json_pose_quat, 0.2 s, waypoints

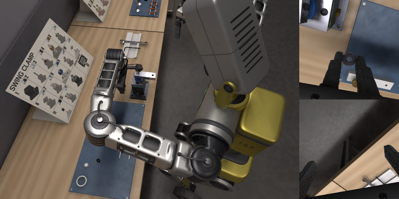R 309 -360 234, 0 0 -100, 25 97 0, 110. L 458 -1 122, 0 0 -100, -35 94 0, 23. Base. Camera 108 393 898, 24 -44 -87, -90 -44 -2
{"right": {"position": [0.309, -0.360, 0.234], "rotation": [0.001, -0.127, -0.992, -0.001], "gripper": 0.110}, "left": {"position": [0.458, -0.001, 0.122], "rotation": [0.002, -0.179, 0.984, 0.001], "gripper": 0.023}, "base": [0.000, 0.000, 0.000]}

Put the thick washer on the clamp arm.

{"left": {"position": [0.446, -0.041, 0.156], "rotation": [0.001, -0.185, 0.983, 0.001], "gripper": 0.000}}
